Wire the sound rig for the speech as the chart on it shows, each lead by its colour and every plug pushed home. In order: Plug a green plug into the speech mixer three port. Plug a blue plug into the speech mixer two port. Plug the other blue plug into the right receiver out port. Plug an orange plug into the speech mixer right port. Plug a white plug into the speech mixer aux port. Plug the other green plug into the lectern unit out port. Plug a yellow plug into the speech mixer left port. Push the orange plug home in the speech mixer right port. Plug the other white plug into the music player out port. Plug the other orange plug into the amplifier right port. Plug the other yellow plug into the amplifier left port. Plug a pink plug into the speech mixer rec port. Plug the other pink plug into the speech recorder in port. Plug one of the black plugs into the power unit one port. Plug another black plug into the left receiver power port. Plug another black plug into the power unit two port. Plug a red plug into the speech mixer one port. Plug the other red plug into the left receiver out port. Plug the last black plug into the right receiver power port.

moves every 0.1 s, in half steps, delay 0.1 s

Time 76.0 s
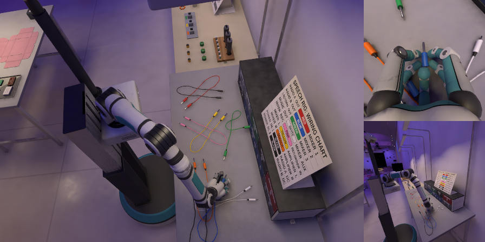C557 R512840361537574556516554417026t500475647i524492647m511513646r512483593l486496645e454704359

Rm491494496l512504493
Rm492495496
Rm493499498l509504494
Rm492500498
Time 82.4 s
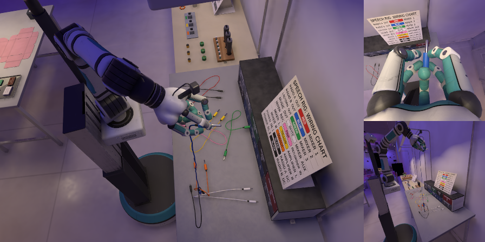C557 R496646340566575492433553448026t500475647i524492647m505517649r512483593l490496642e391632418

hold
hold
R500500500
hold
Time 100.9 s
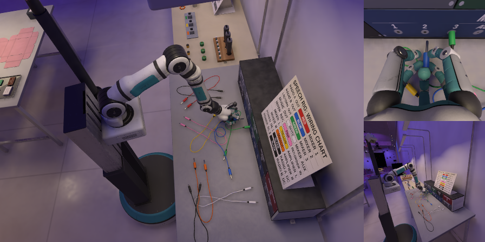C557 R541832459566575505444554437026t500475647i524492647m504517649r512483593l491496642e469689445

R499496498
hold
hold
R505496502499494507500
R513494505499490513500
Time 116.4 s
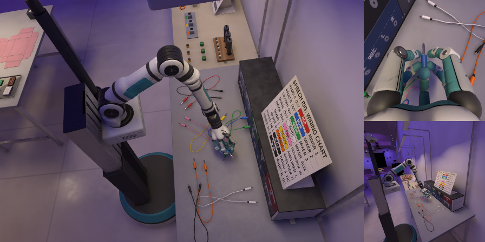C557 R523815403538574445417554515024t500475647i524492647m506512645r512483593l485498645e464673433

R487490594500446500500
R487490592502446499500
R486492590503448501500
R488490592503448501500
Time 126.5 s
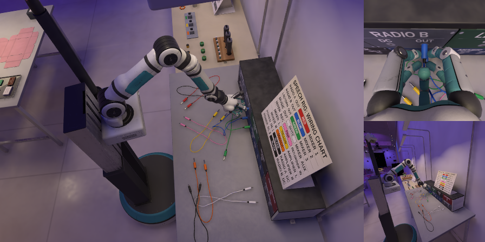C557 R548812461567574504444554437023t500475647i524492647m508511642r512483593l486495643e462674443

Rm503504504l497499503
hold
Rm500500502l500500502
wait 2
R497498497
R493498499 B502499500
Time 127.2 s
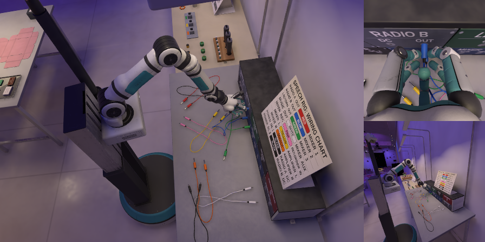C557 R547812461567574504444554437026t500475647i524492647m511515647r512483593l483494646e462674443

R489498500 B505498500
R486500502 B507496500
R482500503 B508495500
R476498504 B510494500
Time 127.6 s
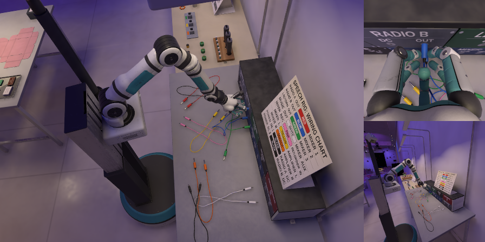C557 R547812461567574504444554437026t500475647i524492647m511515647r512483593l483494646e464673443

R474498504 B511494500
R472498505 B512493500
R472498505 B513493500
R472498505 B513493500
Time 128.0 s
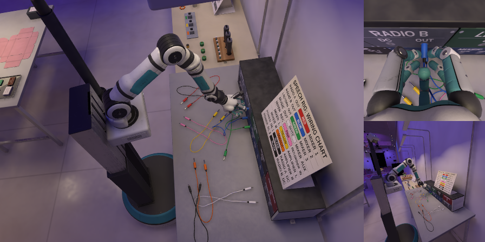C557 R547812461567574504444554437026t500475647i524492647m511515647r512483593l483494646e468672443

R472498505 B513493500
R471498503 B513493500
R474498504 B511494500
R477498503 B510495500
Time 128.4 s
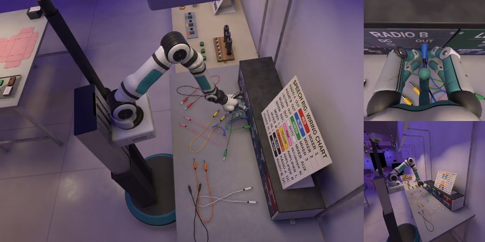C557 R548812461567574504444554437026t500475647i524492647m511515647r512483593l483494646e472670443

R479498502 B508496500
R486498502 B506497500
R489498500 B504497500
hold
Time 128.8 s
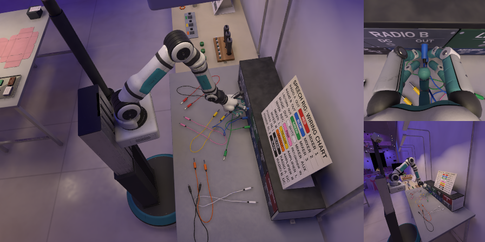C557 R548812461567574504444554437026t500475647i524492647m511515647r512483593l483494646e475669444

hold
hold
hold
hold
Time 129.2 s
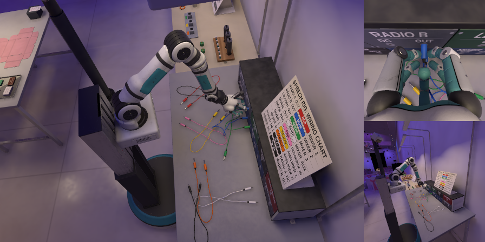C557 R548812461567574504444554437026t500475647i524492647m511515647r512483593l483494646e475669443

R490486498
R477472497
R452462494
R431460485500498500500
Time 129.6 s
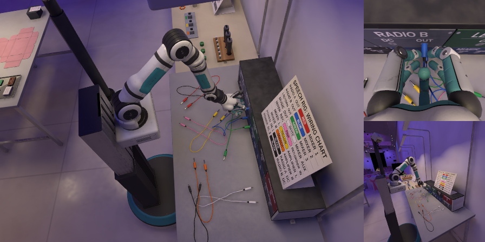C557 R544808461567574504444554437026t500475647i524492647m511515647r512483593l483494646e470664443

R427472455500492500500
R435488423500484500500
R448500413500474500500
R458504416500468500500
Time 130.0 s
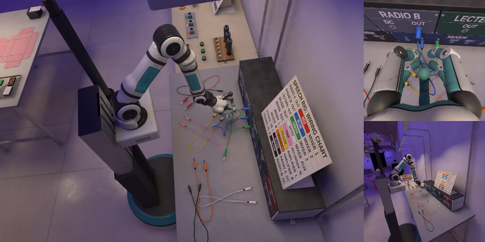C557 R531803452566574509449554433026t500475647i524492647m511515647r512483593l483494646e467658437

R466504423500466500500
R468502429501464502500
R471502432501462502500
R473504431500462500500
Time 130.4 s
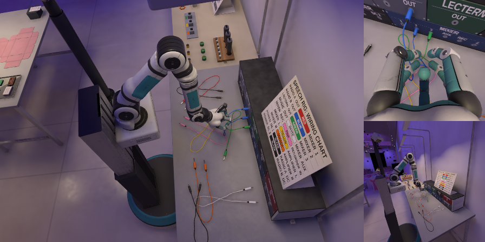C557 R522804434561575527470553421026t500475647i524492647m511515647r512483593l483494646e470657413

R473506429502462499500
R472504427502462499500
R472504427500460500500
R473504429498460501500
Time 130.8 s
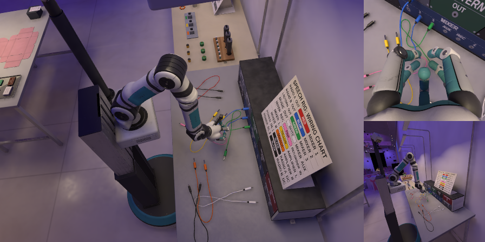C557 R515805418551574544494554416026t500475647i524492647m511515647r512483593l483494646e469659392

R474504428501460502500
R471504425501458502500
R469506422500456500500
R468506418500452500500
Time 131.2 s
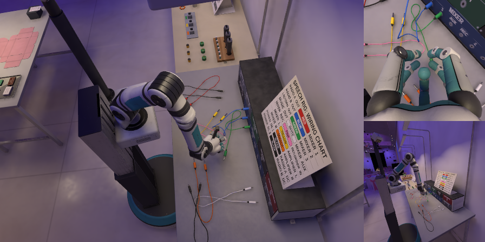C557 R509806402535574558520554418026t500475647i524492647m511515647r512483593l483494646e465663377

R465508411498448501500
R462510405498446501500
R460516404499448503500
R460522409499454503500
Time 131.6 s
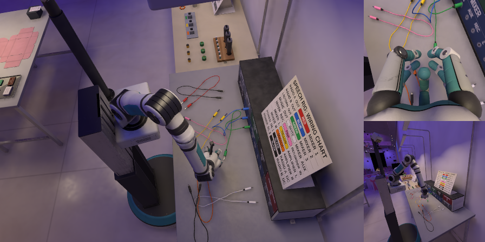C557 R501808384514574566546554429026t500475647i524492647m511515647r512483593l483494646e463668368

R464534424500462500500
R474558452500472500500
R484572478498482501500
R494564500
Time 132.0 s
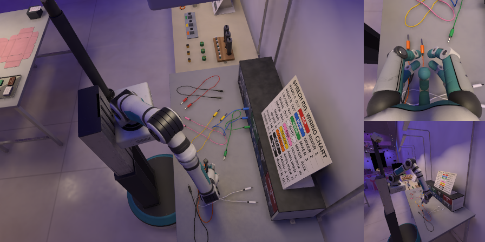C557 R492819367494574567565554446026t500475647i524492647m511515647r512483593l483494646e465684356

R498542510
R499518507
hold
hold
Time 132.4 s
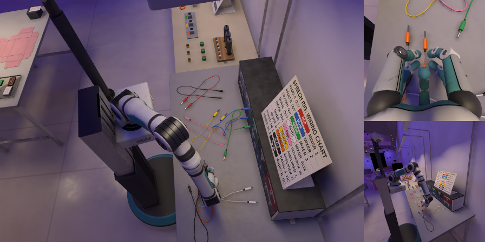C557 R492827367492574566566554447026t500475647i524492647m511515647r512483593l483494646e467688356

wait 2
R499498503
R498498505
R498498505
hold
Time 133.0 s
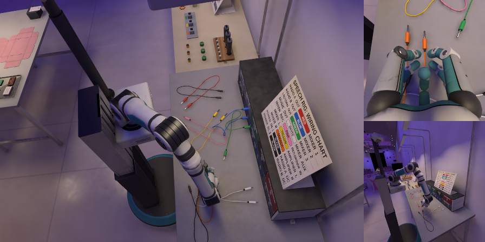C557 R492827368492574566566554447026t500475647i524492647m511515647r512483593l483494646e467688356

hold
R497504514500498500500
R493510531
R491518551
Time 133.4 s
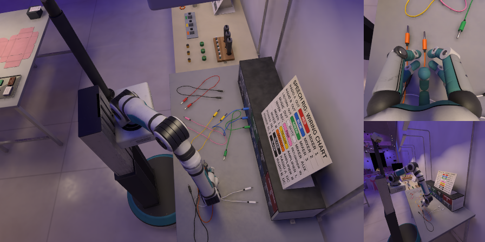C557 R492827369492574566566554448026t500475647i524492647m511515647r512483593l483494646e468688356

R490524565
R491528556
R493530535500498500500
R496530517
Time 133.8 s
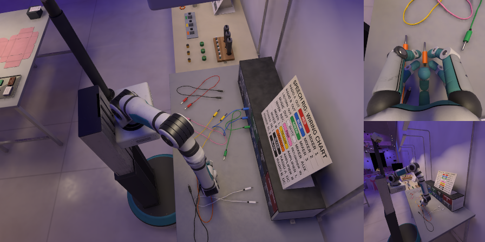C557 R490834381491574566566554448026t500475647i524492647m511515647r512483593l483494646e473691360

R496528506
R498520501
R500514500499500498500
R500510500
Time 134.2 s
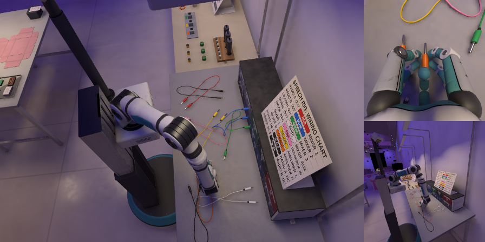C557 R490839382491574566566554449026t500475647i524492647m511514647r512483593l483494646e474696359

R498508501
Rm499504501l497503501
Rm497508502l495506502
Rm496511503l493508503
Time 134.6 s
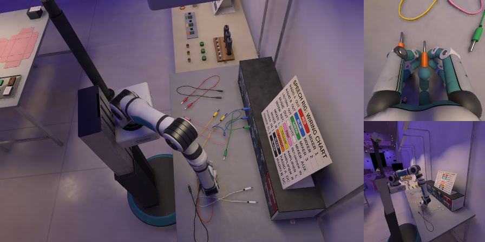C557 R491840382491574566567554449025t500475647i524492647m512511645r512483593l485492645e474697359

Rm497512504l493508503
Rm490499499l504509499
Rm488493493l511509493
Rl510509493
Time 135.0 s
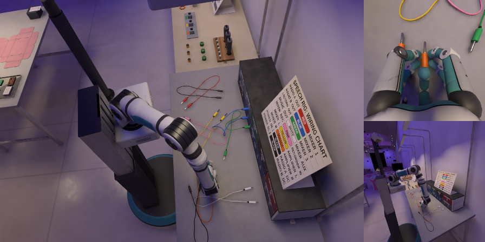C557 R490840382491574566567554449025t500475647i524492647m510512646r512483593l487495646e474697359

Rm492497495l505507495
Rm492499497l503507497
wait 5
R498500501
R496496502
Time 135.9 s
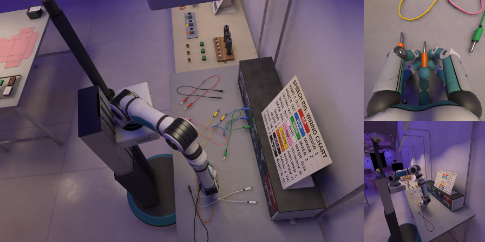C557 R490840382491574566567554449023t500475647i524492647m509510644r512483593l488495644e474697359

R498492501
R498490501
R498484501m493496496l506505496
R498476501m493494495l508505495
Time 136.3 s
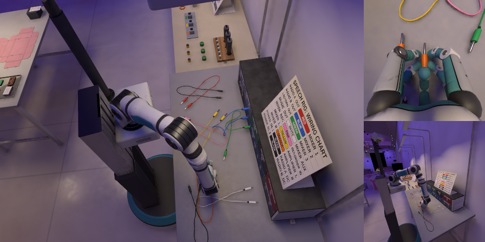C557 R490839382491574566567554448024t500475647i524492647m507513645r512483593l486498645e474695360

R498460501m492493494l509506494
R500446500500504500500m491493494l510506494
R512440497500520500500l510506493
R526442496502534499500m491493493l511507493
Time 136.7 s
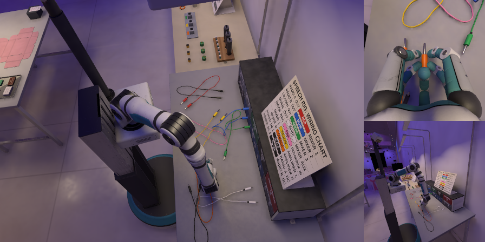C557 R491829382493575566565553446024t500475647i524492647m506513645r512483593l486498645e470685361

R536456493502544499500
R540472492500552500500
R543482489500556500500
R545486488500556500500
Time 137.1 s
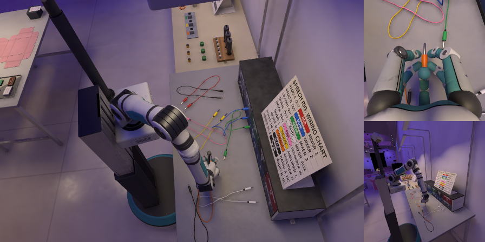C557 R499822381514575565546554429024t500475647i524492647m506513645r512483593l486499645e467679361

R544492490500556500500
R546496491499556498500
R547498493499556498500
R548500495499556498500
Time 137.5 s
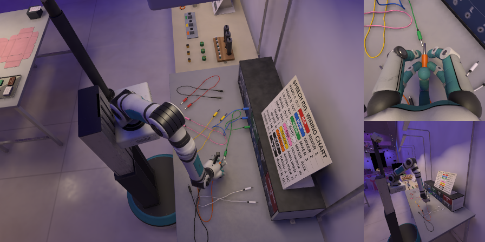C557 R511820378539575554512554416024t500475647i524492647m507513645r512483593l486499645e465676363

R548504495499556498500
R549508497499556498500
R549514499500554500500
R551520503500554500500
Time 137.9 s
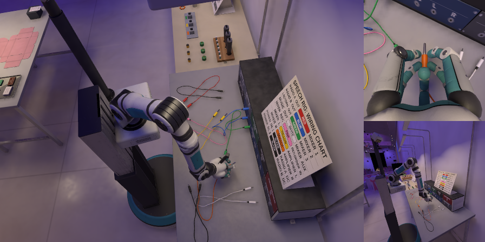C557 R524821376560574530472554421024t500475647i524492647m507513645r512483593l486499645e471676370

R556528505499552498500
R559536506497546499500
R560538508497528499500
R560532508497512499500
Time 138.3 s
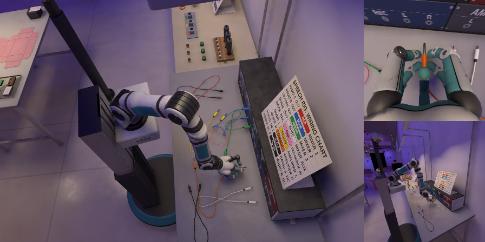C557 R537828376566575507446554435024t500475647i524492647m507513644r512483593l486499645e481683379

R550518505
R538506503
R519500503
R504498500
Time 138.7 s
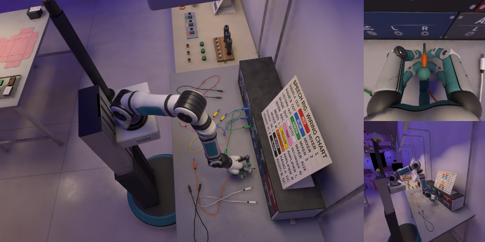C557 R548832376566575504444553437024t500475647i524492647m507513644r512483593l486499645e484687382

hold
hold
R508496503500502500500
R517494504500504500500
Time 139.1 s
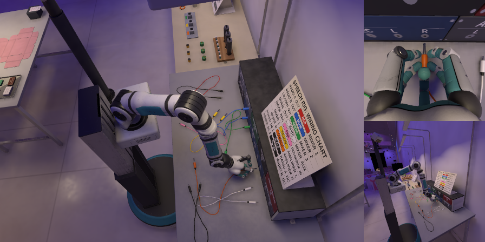C557 R548832376566575504444553437024t500475647i524492647m507513644r512483593l486499645e484687383

R518494501
R512496502
R507496501
R507496501
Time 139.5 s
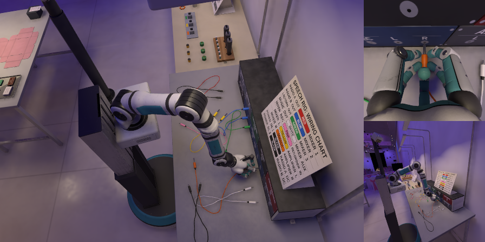C557 R552831377566575503443553437024t500475647i524492647m507513644r512483593l486499645e485687384

R507498501
R504498500
R502498499
hold
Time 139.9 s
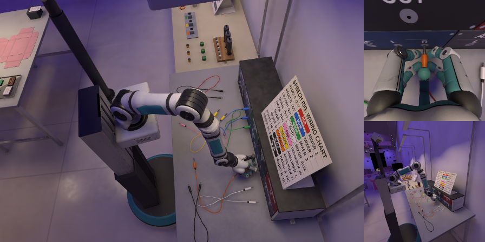C557 R553831377567575503443553438024t500475647i524492647m506513644r512483593l486499645e485687384

hold
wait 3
R496498500
hold
hold
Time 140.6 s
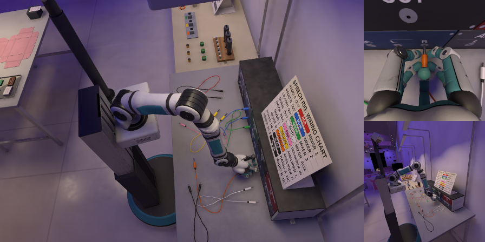C557 R553831377567575503443553437024t500475647i524492647m507513644r512483593l486499645e485687384

hold
R504498500
R510498502
R512496502
R509496501
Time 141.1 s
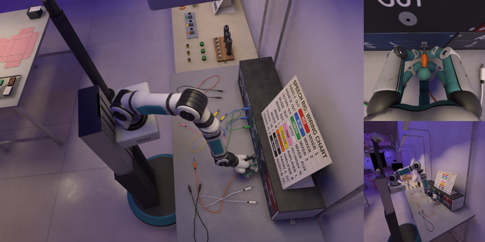C557 R555831377566575503443553438024t500475647i524492647m506514644r512483593l485499645e485687385

R507496501
hold
hold
hold
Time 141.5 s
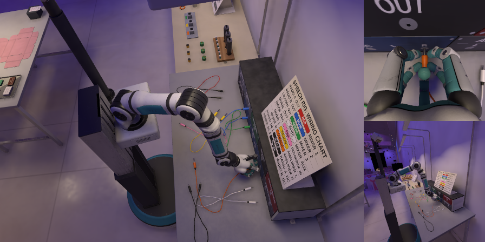C557 R555831377566575503443553438025t500475647i524492647m506515645r512483593l485501645e486688385

Rm504505500l494498500
hold
hold
Rm504505500l494497500
Rm504502501l497496501
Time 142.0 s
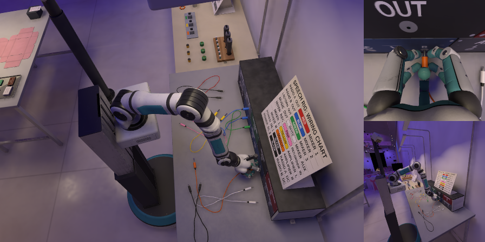C557 R556831377566575503443553437028t500475647i524492647m509519644r512483593l480499645e486688385

Rm503500501l499496501
Rm502498502l501496502
hold
Rm500498501
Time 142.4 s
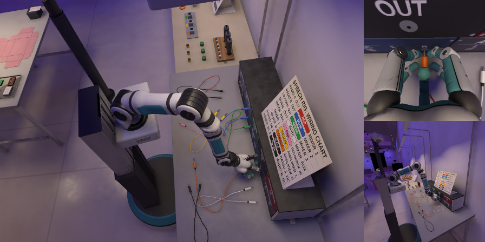C557 R556831377567575503443553437030t500475647i524492647m513520646r512483593l478495646e486688385

hold
Rm500499500
hold
R496500500
R484504498
R470510495500498500500
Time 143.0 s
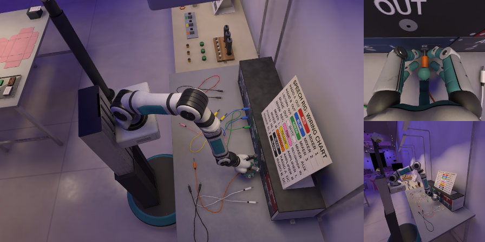C557 R555832377566575503443553438029t500475647i524492647m513519646r512483593l479493647e486688385

R465514493
R465514495502498499500
R478508498
hold
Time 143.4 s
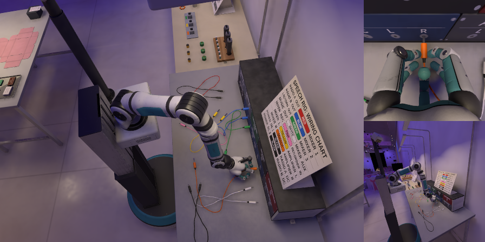C557 R548835376566575505444554437029t500475647i524492647m513519646r512483593l479493647e485689382

hold
Rm497495500l506502500
Rm495492497l509503497
Rm495492497l510503497
Rm494491496l511503495
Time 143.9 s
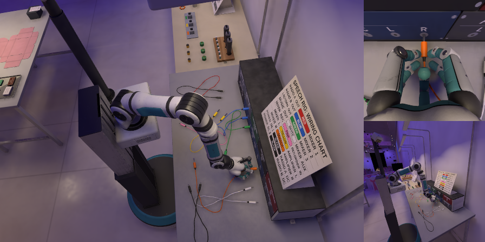C557 R548835376567574505444554437025t500475647i524492647m509512645r512483593l486496645e485689381

Rm494492496l510503495
Rm494492496l510503495
Rm494492495l509503495
Rm494492495l509503495
Rl509504495
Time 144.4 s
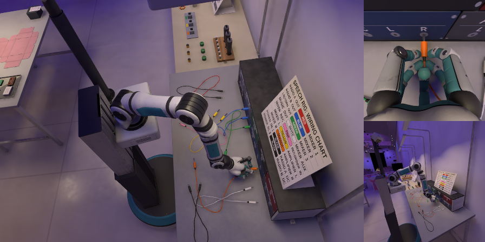C557 R548835376567575505444554437020t500475647i524492647m506506643r512483593l493496643e485689381

Rm493492494
Rl509504494
Rl510505494
hold
R507492501
R512488504l510505493
R519488503
R520492502l511505492
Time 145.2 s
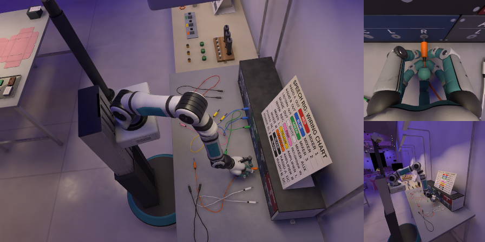C557 R549834376566575505444554437020t500475647i524492647m506507643r512483593l493497643e485688382

R523496503m493490492
R526496504
R527496502m495488492l513502492
R529494501l513501492
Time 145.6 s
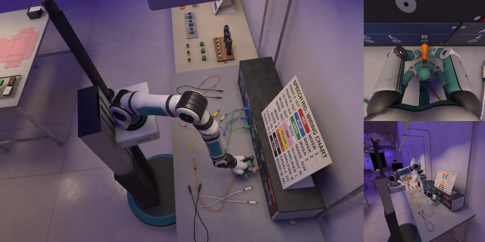C557 R552833377566575505444554437021t500475647i524492647m504510643r512483593l491500643e485689383

R527494502
R524494501
hold
R509492501
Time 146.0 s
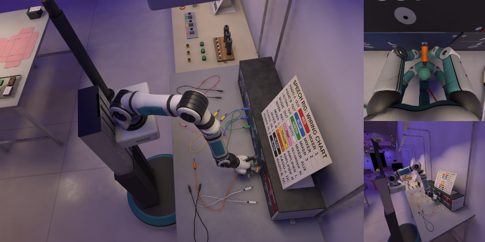C557 R556834377566575505443553437021t500475647i524492647m503509643r512483593l491501642e486690384

R496492500
R484492498
R484492498
Rm494490492l512503492
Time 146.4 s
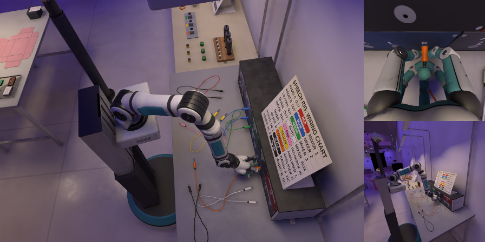C557 R555834377566575505444554437020t500475647i524492647m505508643r512483593l492499643e486690384

Rm493491492l511505491
hold
Rm504505500l494498500
hold
hold
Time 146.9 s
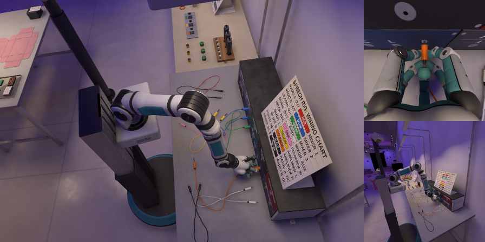C557 R554833377567574505444554437021t500475647i524492647m506509643r512483593l490497643e486689383

Rm504505500l494497500
Rm504506502l493497502
Rm502504503l495498503
Rm500501502l499500502
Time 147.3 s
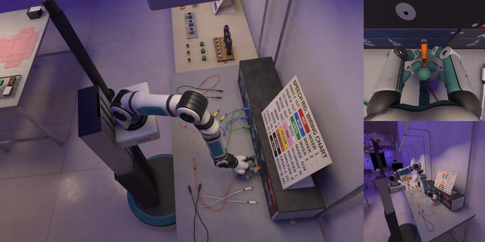C557 R553833376567574505444554437026t500475647i524492647m511514643r512483593l483494643e485689383

Rm499499502l501501502
Rl501501501
Rm500500501
hold
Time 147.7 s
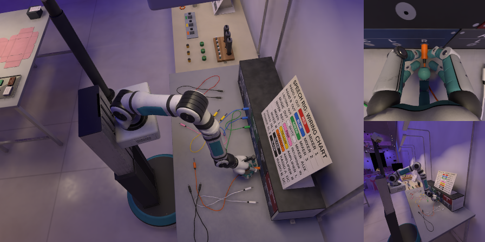C557 R553833377567574505444554437026t500475647i524492647m511515646r512483593l483495646e485689383

hold
R489486500
R477472497
R452456494
R432448487500498500500
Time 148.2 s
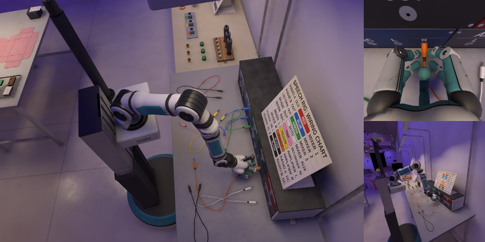C557 R550829376567574505444554437026t500475647i524492647m511515646r512483593l483495646e482683382

R424456464500494500500
R427472439500490500500
R435488421500486500500
R446498412500484500500
